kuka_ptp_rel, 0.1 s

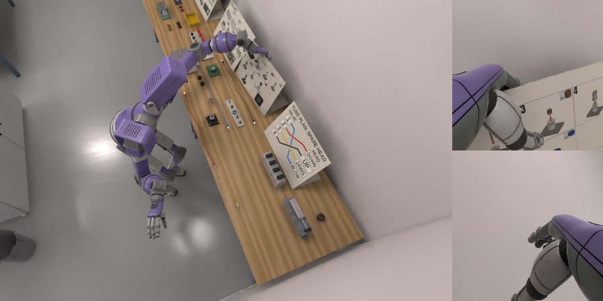R joints 27 14 38 139 -36 -60 43, 360 -562 197, 44 -76 -48, 3 -53 85, 96, tips 15 -12 123, 21 106 124, 4 106 125, -13 107 122. L joints 116 80 -62 72 84 -64 37, 571 557 250, 36 -35 -86, -78 -62 -7, 47, tips 15 -16 125, 21 -78 126, 4 -78 125, -12 -78 121. Torso joints 383. Base. Camera 702 -704 1514, -12 44 -89, 95 31 2

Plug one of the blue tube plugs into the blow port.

L: PTP_REL {A1 0.00, A2 -0.77, A3 0.07, A4 -1.45, A5 0.01, A6 0.14, A7 -0.85}
L: GRIP(47.0)
